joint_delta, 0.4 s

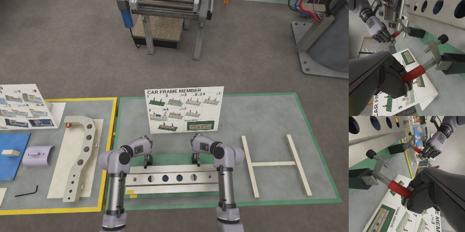R joints -3 -8 100 35 -67 -114, 478 -116 182, 64 2 -77, -3 100 0, 0, tips 16 43 123, 21 53 125, 5 45 122, -12 43 55, -28 40 51. L joints -6 -5 103 36 -64 -111, 468 145 181, 65 3 -76, -4 100 0, 0, tips 15 -41 123, 21 -50 125, 5 -45 122, -12 -43 56, -28 -40 51. Torso joints 713. Base. Head 0 64. Camera 222 0 985, 44 0 -90, 0 -100 0

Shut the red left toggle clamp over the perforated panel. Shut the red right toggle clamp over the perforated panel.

R464500536519532461500t502523489i499483493m500493496r500500500l500500500 L462495532521535457500t503476489i499514494m500506497r500500500l500500500 B500500500 E501500
